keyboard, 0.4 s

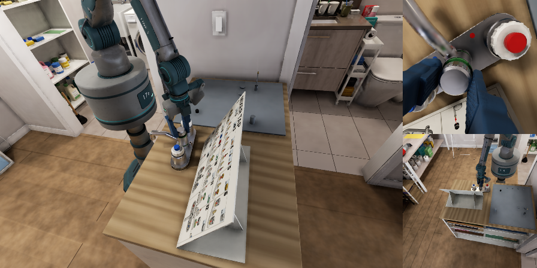R -105 516 556, 0 100 0, 84 0 55, 35. Base. Camera 615, -6 70 71, 100 8 0

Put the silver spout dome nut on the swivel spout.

> d1 s5 e16 x8
